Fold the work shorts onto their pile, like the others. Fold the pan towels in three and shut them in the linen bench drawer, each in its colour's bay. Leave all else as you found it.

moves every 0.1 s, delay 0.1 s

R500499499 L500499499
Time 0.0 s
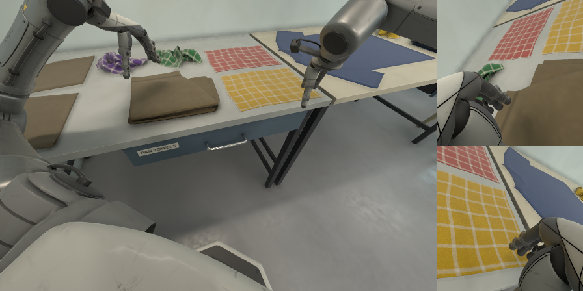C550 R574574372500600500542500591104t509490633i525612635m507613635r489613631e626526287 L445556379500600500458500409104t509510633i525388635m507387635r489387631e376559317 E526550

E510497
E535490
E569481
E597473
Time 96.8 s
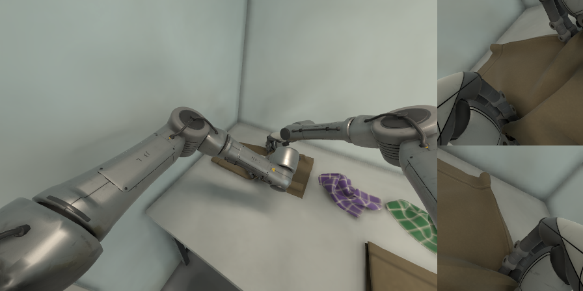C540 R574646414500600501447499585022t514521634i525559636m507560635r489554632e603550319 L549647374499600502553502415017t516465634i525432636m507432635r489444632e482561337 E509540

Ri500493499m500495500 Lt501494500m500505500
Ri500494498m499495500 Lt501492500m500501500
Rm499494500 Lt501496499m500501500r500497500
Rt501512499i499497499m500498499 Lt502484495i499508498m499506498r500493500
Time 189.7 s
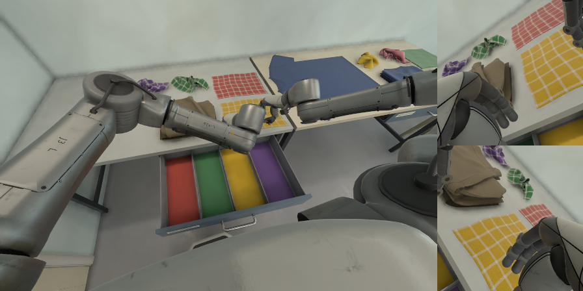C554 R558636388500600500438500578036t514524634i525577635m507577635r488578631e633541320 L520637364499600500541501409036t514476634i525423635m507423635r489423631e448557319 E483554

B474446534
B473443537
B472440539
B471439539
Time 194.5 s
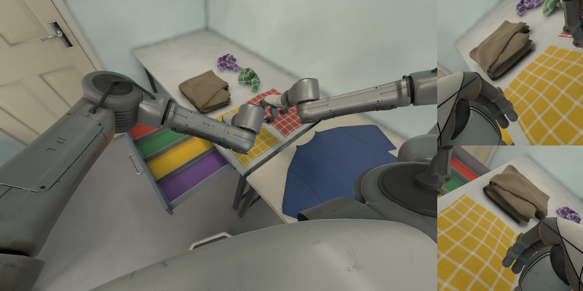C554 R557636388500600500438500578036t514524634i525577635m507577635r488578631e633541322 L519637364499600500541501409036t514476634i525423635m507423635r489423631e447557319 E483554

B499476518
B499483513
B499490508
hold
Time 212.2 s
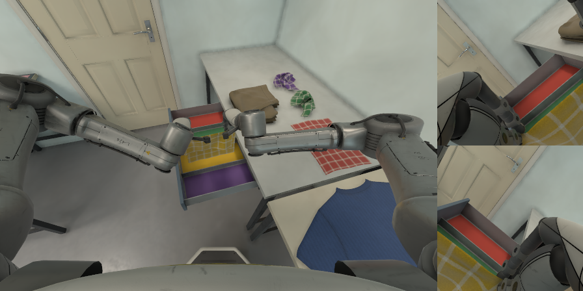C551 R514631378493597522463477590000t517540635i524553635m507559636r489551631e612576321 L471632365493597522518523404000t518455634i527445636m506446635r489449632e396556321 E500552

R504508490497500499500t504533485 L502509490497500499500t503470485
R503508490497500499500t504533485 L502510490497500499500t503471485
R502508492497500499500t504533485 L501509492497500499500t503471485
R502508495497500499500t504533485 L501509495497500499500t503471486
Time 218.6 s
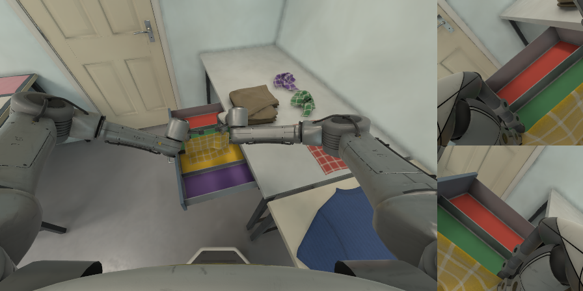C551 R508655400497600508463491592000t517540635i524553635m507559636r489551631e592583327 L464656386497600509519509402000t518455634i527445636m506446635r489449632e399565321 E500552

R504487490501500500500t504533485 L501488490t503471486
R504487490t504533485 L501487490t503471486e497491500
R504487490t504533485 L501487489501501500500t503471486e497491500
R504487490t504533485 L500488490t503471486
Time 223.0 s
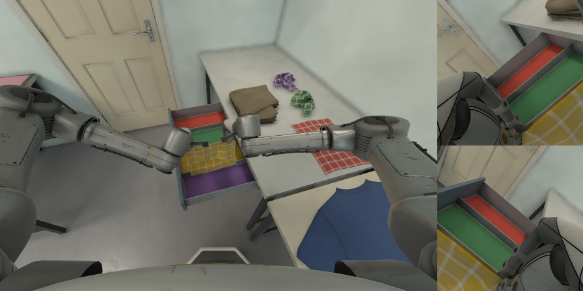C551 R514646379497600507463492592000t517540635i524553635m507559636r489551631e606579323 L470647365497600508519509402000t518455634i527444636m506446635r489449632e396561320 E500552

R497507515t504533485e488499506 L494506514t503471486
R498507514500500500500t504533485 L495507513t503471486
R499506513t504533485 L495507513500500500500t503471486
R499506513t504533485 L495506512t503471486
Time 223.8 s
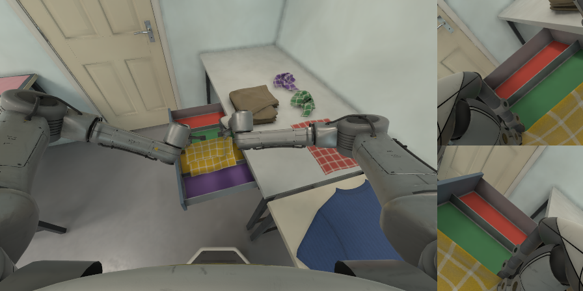C551 R511653389498600506462494592000t517540635i524553635m507559636r489551631e599581325 L467653376497600507518507402000t518455634i527444636m506446635r489449632e397564321 E500552

R499507513t504533485 L496508511500500500500t503471486
R499506512t504533485 L495507512t503471486
R499506512t504533485 L495507513t503471486
R498507512t504533485 L495507512t503471486
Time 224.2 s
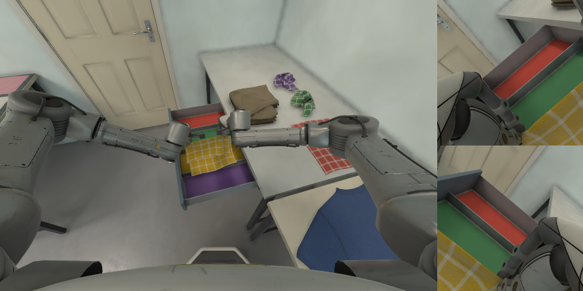C551 R509656395498600506462494592000t517540635i524553635m507559636r489551631e595583326 L465657381497600506518507402000t518455634i527444636m506446635r489449632e399565321 E500552

R499507511t504533485 L496507511t503471486
R499507511t504533485 L496507511t503471486
R499506512t504533485 L496507511t503471486
R499506513t504533485 L496507511t503471486
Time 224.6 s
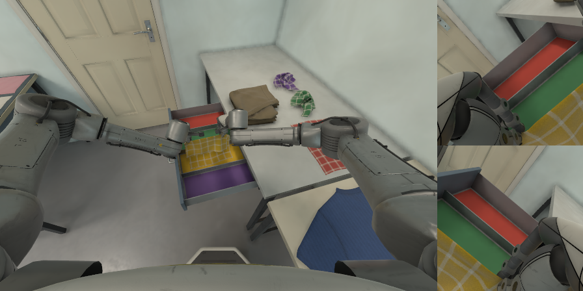C551 R508660400498600506462494592000t517540635i524553635m507559636r489551631e589585327 L464661387497600506518507402000t518455634i527444636m506446635r489449632e401568322 E500552

R499506513t504533485e485500504 L495506511t503471486
R499505511t504533485 L496505510t503471486
R499504510t504533485 L496505509t503471486
R501504507t504533485 L497504507t503471486e507503503
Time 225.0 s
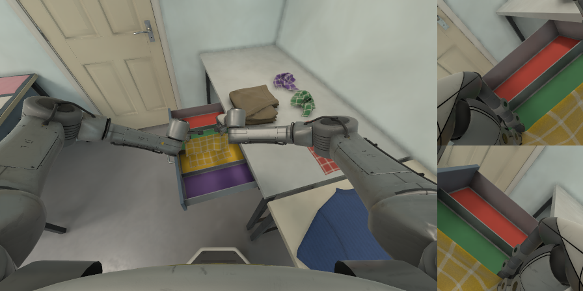C551 R507663405498600506462494592000t517540635i524553635m507559636r489551631e585585328 L463663392497600506518507402000t518455634i527444636m506446635r489449632e402569322 E500552

R501502505t504533485 L498502504t503471486e506501503
Rt504533485 L498500502t503471486
R502499501t504533485 Lt503471486
Rt504533485 Lt503471486
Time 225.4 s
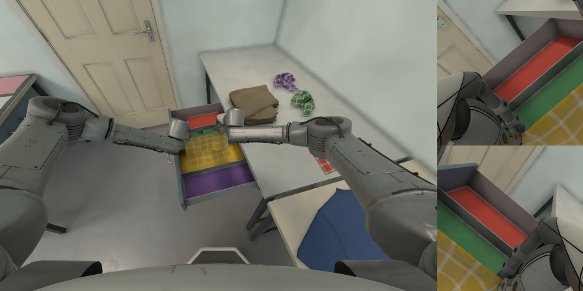C551 R506665407498600506462493592000t517540635i524553635m507559636r489551631e582586328 L462665394497600507518507402000t518455634i527444636m506446635r489449632e404570323 E500552

Rt504533485 Lt503471486
Rt504533485 Lt503471486
Rt504533485 Lt503471486
Rt504533485 Lt503471486
R502500499501500500500t504533485 L499501498501500501500t503471486
R502501499502500500500t504533485 L498502498503500501500t503471486
R502503500504500501500t504533485 L498504498504500501500t503471486
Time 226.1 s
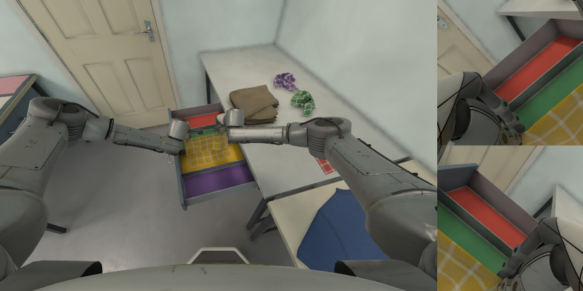C551 R506665407498600507462492592000t517540635i524553635m507559636r489551631e582587328 L462665394497600508518508402000t518455634i527444636m506446635r489449632e404570323 E500552

R502504500506500502500t504533485 L499505498505500502500t503471486
R502505500507500502500t504533485 L499506498507500502500t503471486
R502506500508500502500t504533485 L499507497508500503500t503471486
R501507499509500502500t504533485 L499508498509499503500t503471486
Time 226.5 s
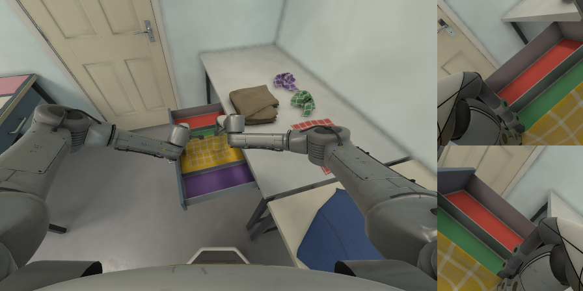C551 R505667408495599515463484591000t517540635i524553635m507560636r489551631e583592325 L462668394495599516518517403000t518455634i527444636m506446635r489449632e404574321 E500552

R502506498509500502500t504533485 L499508498509500502500t503471486
R502506498509500502500t504533485 L499507498508500502500t503471486
R502506498509500503500t504533485 L499506498508500503500t503471486e506512498
R503506498507500502500t504533485 L500506497507500502500t503471486e507511499
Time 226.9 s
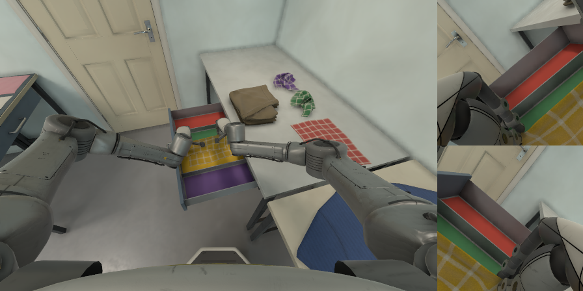C551 R505670408492596527463472589000t517540635i524553635m507560636r489551631e584601319 L462671394491596527518529406000t518455634i527445636m506446635r489449632e405581319 E500552

R503506497504500501500t504533485 L500506497505500501500t503471486
R503505495503500501500t504533485 L500506495502500501500t503471486
R503504493t504533485 L501505492t503471486
R504504491t504533485e503503497 L502504490t503471486
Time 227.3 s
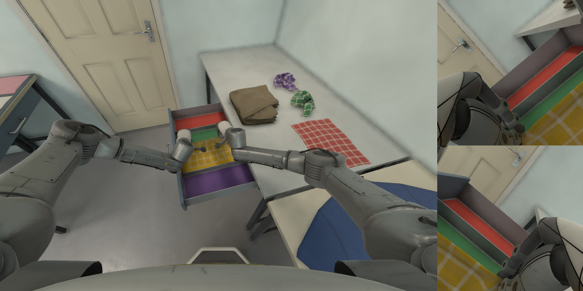C551 R506673406490594533464466587000t517540635i524553635m507560636r489551631e585607315 L462674393490594533517534408000t518455634i527445636m506446635r489449632e406584319 E500552

R504504490t504533485e504502498 L502504490t503471486
R505503491t504533485e504503497 L502504490t503471486
R505503491499500500500t504533485e503503497 L502503490t503471486
R504502491t504533485 L501503490t503471486
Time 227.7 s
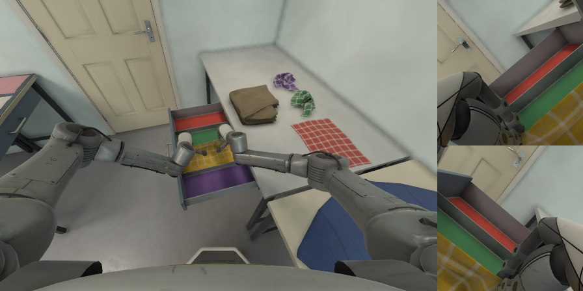C551 R507674403490594533464466587000t517540635i524553635m507560636r489551631e587609313 L463675389490594533517534408000t518455634i527445636m506446635r489449632e406586318 E500552

R504503491t504533485 L501503490499500500500t503471486
R504502492500500499500t504533485 L502502491t503471486
R503501493499500499500t504533485 L501501492t503471486
R503500494t504533485 L500500493t503471486
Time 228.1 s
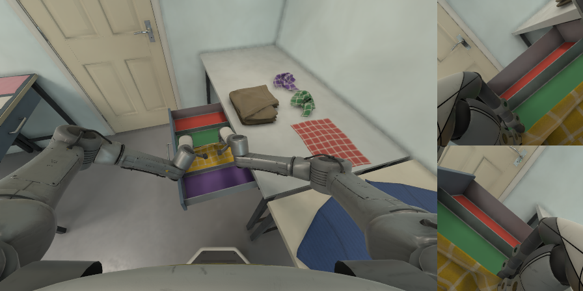C551 R508676399491594532464467587000t517540635i524553635m507560636r489551631e589610311 L464677386490594532517533407000t518455634i527445636m506446635r489449632e406588317 E500552

R503499496t504533485 L500500495t503471486
R502499497t504533485 Lt503471486
Rt504533485 Lt503471486
Rt504533485 Lt503471486
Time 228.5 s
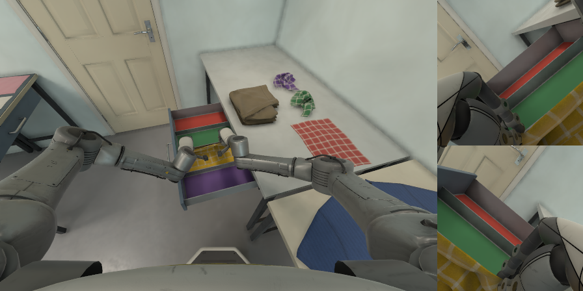C551 R508676398491595531464468587000t517540635i524553635m507560636r489551631e590610311 L465677384490594532517533407000t518455634i527445636m506446635r489449632e406588316 E500552

R502499500t504533485 Lt503471486
Rt504533485 Lt503471486
R502499499t504533485 L499499498499500500500t503471486
R502498497t504533485 L500499496t503471486
R503499495t504533485 L500499495t503471486
R504499494499500500500t504533485 L501500493499500500500t503471486e501498502
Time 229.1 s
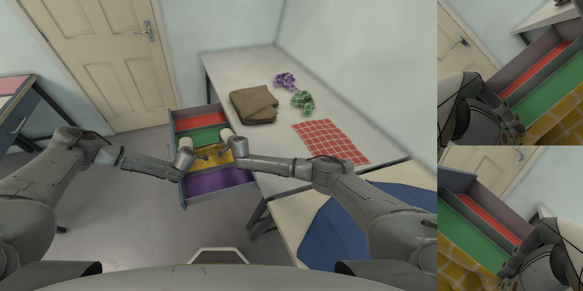C551 R508676397491595531464468587000t517540635i524553635m507560636r489551631e591610310 L465677383490595531518532407000t518455634i527445636m506446635r489449632e405588316 E500552

R503499493t504533485 L500500492t503471486
R503499492499500499500t504533485 L500499492499500500500t503471486
R503500492t504533485 L500498491499500500500t503471486
R503499492499501499500t504533485 L500499492499500500500t503471486
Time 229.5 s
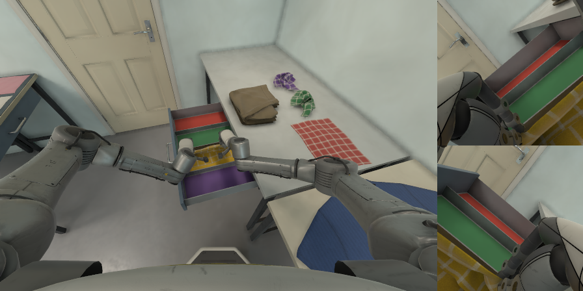C551 R509676394491595530464469588000t517540635i524553635m507560636r489551631e593610310 L465677380491595530518531407000t518455634i527445636m506446635r489449632e405588316 E500552

R503500493t504533485 L500499493498500500500t503471486
R503500493499500500500t504533485 L500499493t503471486
R503501493498500499500t504533485 L501500493498500500500t503471486
R503503493497500499500t504533485e501494504 L501502493497500499500t503471486
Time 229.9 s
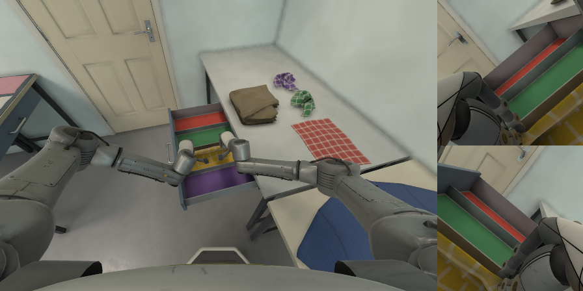C551 R510676391492596528464471589000t517540635i524553635m507560636r489551631e594610309 L466677378491596528518529406000t518455634i527445636m506446635r489449632e404588316 E500552

R503504494497500499500t504533485 L500504494496500499500t503471486
R503505495496500499500t504533485 L500506495496500499500t503471486
R503506496496500498500t504533485 L500507495496500499500t503471486
R502505497497500498500t504533485 L500507495496500499500t503471486
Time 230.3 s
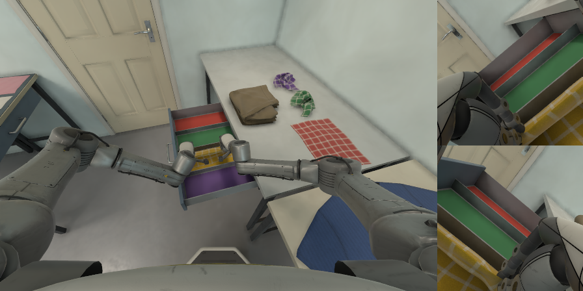C551 R510679388493597523464476590000t517540635i524553635m507560636r489551631e595609310 L467680375493597522518523405000t518455634i527445636m506446635r489449632e404588316 E500552

R502506497497500499500t504533485 L500507495497500500500t503471486
R502506497496500499500t504533485 L500507496497500500500t503471486
R503507498496500499500t504533485 L500507497496500499500t503471486e503499502
R503507498496500499500t504533485 L499506498496500499500t503471486e503498503
